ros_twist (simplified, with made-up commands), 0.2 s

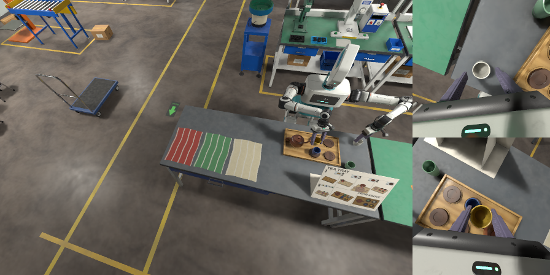R 542 -36 963, 34 13 -93, 36 -93 0, 57. L 366 339 878, 0 0 -100, 57 -82 0, 84. Base. Camera 1430 -566 2284, -48 -21 -85, -28 96 -8

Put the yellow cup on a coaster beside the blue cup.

right_twist: {linear: {x: 0.018, y: 0.177, z: -0.023}, angular: {x: -0.02, y: 0.02, z: 0.21}}
right_gripper: {position: 0.040}
left_twist: {linear: {x: 0.000, y: 0.000, z: 0.000}, angular: {x: 0.00, y: 0.00, z: 0.00}}
left_gripper: {position: 0.084}
cmd_vel: {linear: {x: 0.000, y: 0.000}, angular: {z: 0.00}}
